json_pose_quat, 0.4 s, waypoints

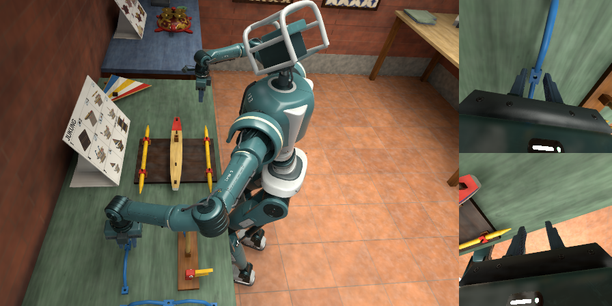R 428 -231 139, 0 -1 -100, 31 -95 1, 40. L 355 556 48, 0 0 -100, -89 -45 0, 34. Base. Camera -71 985 1062, 18 -69 -70, -94 -34 9
{"right": {"position": [0.428, -0.231, 0.139], "rotation": [0.003, 0.988, 0.155, -0.002], "gripper": 0.040}, "left": {"position": [0.355, 0.556, 0.048], "rotation": [0.001, 0.853, -0.522, 0.000], "gripper": 0.034}, "base": [0.000, 0.000, 0.000]}

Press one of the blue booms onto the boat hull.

{"left": {"position": [0.355, 0.557, 0.047], "gripper": 0.002}}
